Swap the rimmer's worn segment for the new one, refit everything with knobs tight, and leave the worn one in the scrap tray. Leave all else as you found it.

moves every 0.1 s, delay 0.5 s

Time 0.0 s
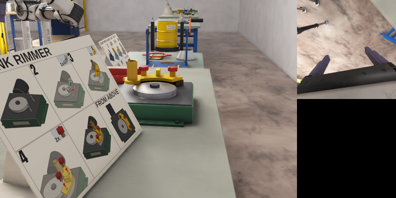C517 R343523603486599491564502423110e412519648

hold
R506500500500499500500e506495506
R515500501499497499493e512487517
R532500502497494496500e523479534
R548500502493490493492e529467552
R560500502490486490500e530456568
R566501503488483489491e524453577
R568499503489481490500e516468568
R567500503491480493491e511490553
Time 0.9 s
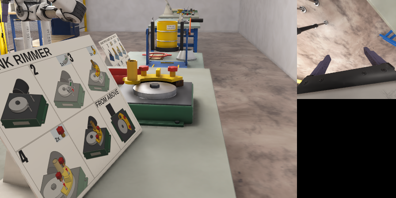C517 R349524603489599489567500426103e417515655

R566500504494480496500e508504540
R566500505496480499491e506507535
R565501506498480501500e504507529
R565501506500480502493e502503523
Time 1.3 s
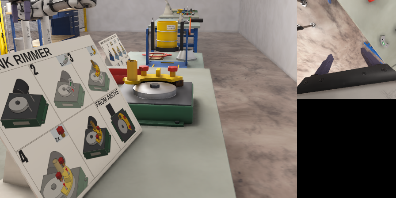C517 R378523605509596473582478447079e427499683

R565501506501480502500
R565501506501481501494
R563501506499484500500
R560501506498486499500e500501512
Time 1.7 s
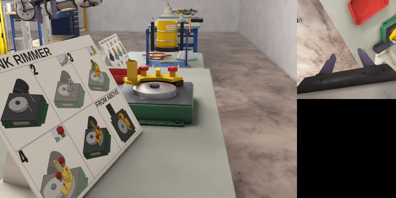C517 R405524606517594472593475474062e430501698

R550500505498489498500
R536499503498493498500
R520500501
R509500500499499499500
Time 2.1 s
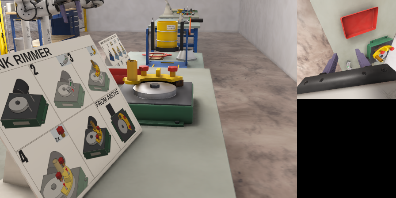C517 R428524608521595477597477495055e430502704

hold
hold
R499500499500500500500
hold
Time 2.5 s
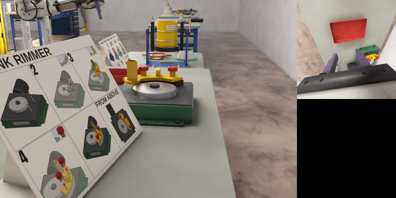C517 R444524610525594477597476506055e431503707

hold
B501498501
B503495503
B505491506
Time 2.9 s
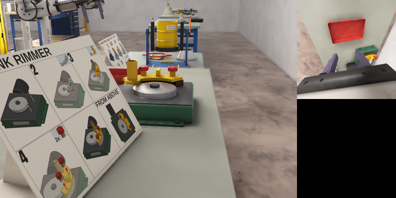C517 R444524610525594477597476507055e431503707

B507488509
B509485511
B511482513
B514478515
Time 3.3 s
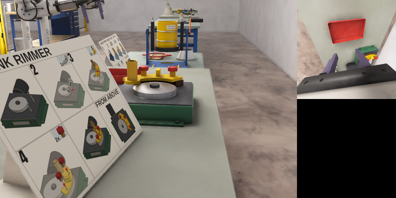C517 R445524609525594477597476507055e430503707

B516475517
B517473519
B518470521
R500500501 B520467523
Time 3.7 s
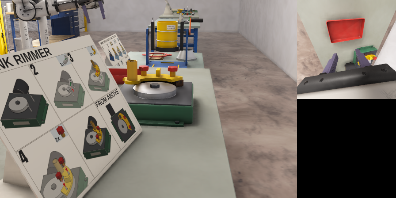C517 R447524607526594478596476510055e430503704

B522465525
B524463527
B525461528
B526459529
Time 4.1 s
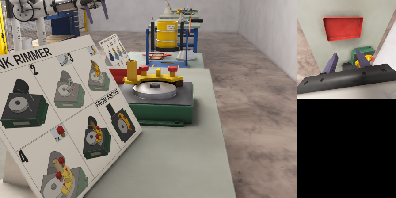C517 R451524603527594479596476515055e429503698

B527457530
B528456531
B528455532
B529454533
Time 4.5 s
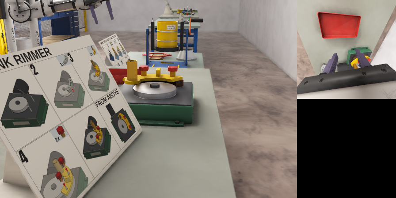C517 R458524597529594481594476522055e428503691

B530453534
B530452534
B530452534
B530453533
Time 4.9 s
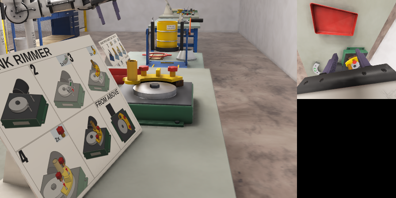C517 R466524591530594484592476530055e428503682

B530453533
B530454533
B529454533
B528456532
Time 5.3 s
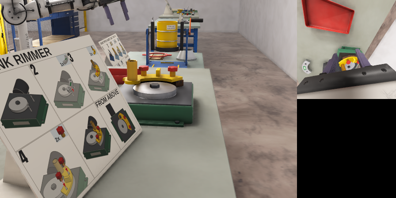C517 R475524585532594487589476539055e429503672

B527457531
B526458530
B525459528
B524462527
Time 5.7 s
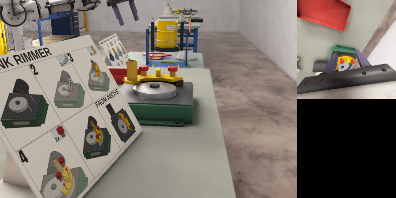C517 R485524580533594490585476547055e431503663

B523464525
B521466524
B520468522
B518471521
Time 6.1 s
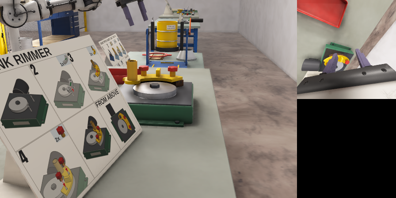C517 R495524576534594493580476555055e433503654

B516474518
B514478516
B512481514
B510483512
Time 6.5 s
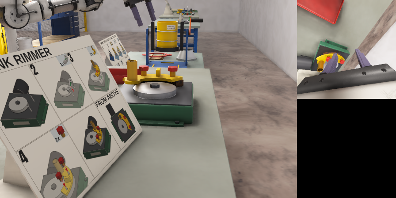C517 R502524574534594495576476560055e436503648

B508486509
B506490507
B504494505
hold
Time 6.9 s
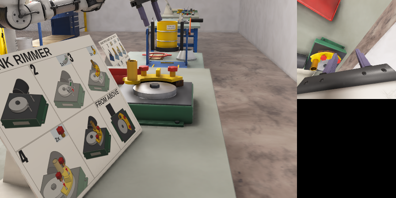C517 R507524573534594497573476563055e438503643

hold
hold
R502504493502506501500
R506508485505513501500
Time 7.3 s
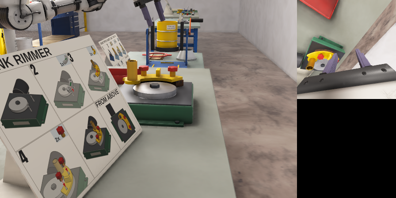C517 R509524573534594497572476565055e438503641

R510513476508524501500
R512515471510533500500
R513517468512540499500e515503479
R513516468512543497500e513500480
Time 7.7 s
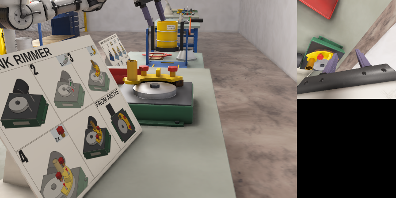C517 R510524573534594497574475563055e439503641

R512515470513545496500
R512514472513545497500
R511515472513544501500
R510515473513541505500e515499469
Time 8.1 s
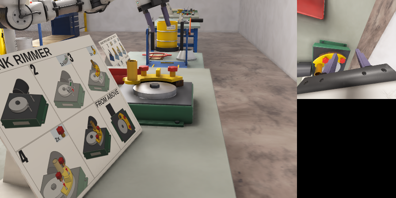C517 R514530561532595496593470523055e445504633

R507514475512538509500e515497464
R506512477511534512500e515496458
R505513478509530514500
R506512479507526514500
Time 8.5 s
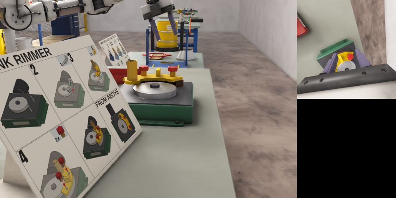C517 R519537549530595493586470459055e450506624

R505511482504521511500
R504508485502515506500
R502504492501508503500
R501501497
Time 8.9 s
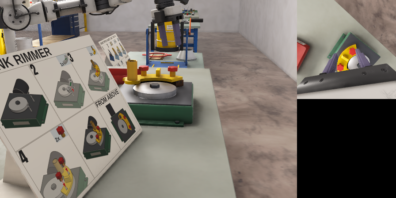C517 R522543538509600498555493417055e456505607

hold
hold
R499508498500500499496
R497516496500501499492
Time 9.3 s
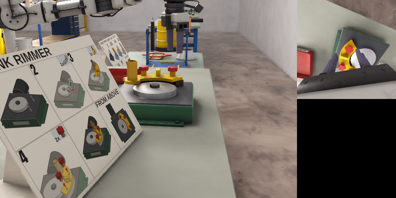C517 R523545533499600500539500408055e459506594

R495527494
R495532494e501515504
R496533496e500514505
R499527498
R500518500
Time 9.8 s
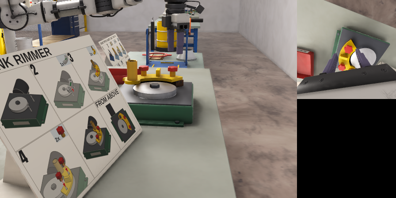C517 R523549532500600500538500408053e459508594

R500511500
hold
hold
hold
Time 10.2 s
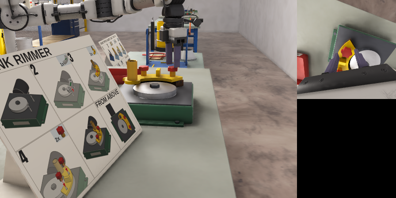C517 R521560531501600500538500408047e459514596

R500500500500500500460
R500500500500500500460
R500500500500500500460
R500500500500500500460
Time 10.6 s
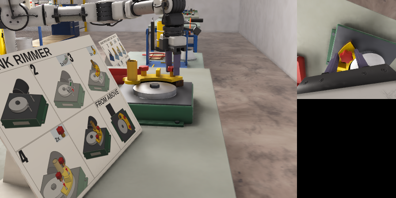C517 R521564531501600500538500408047e459515596

R500500500500500500467
hold
hold
hold
R500500500499477500500
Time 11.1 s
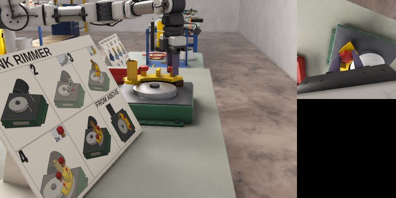C517 R521564531501600500538500408031e459515596

R500500500499454500500e500501501
R500500500499442500500
R500500500499442500500
R500500500499441500500
R500500500499441500500
R500500500499441499500
R500500500499441499500
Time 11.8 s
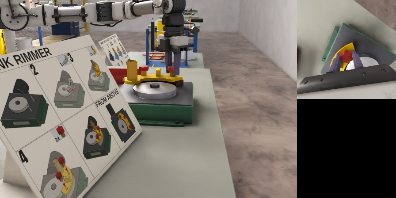C517 R521564531500600501578500438031e459516596

R500500500499441499500
R500500500499441499500
R500500500499441499500
R500500500499441499500
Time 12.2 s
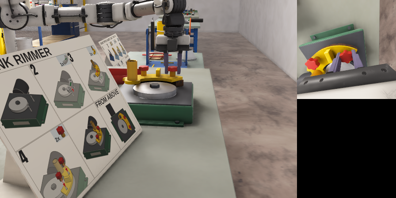C517 R521564531500600501600500505031e460518595

R500500500499441498500
R500500500499441498500
R499500500499441499500
R499500500500441499500
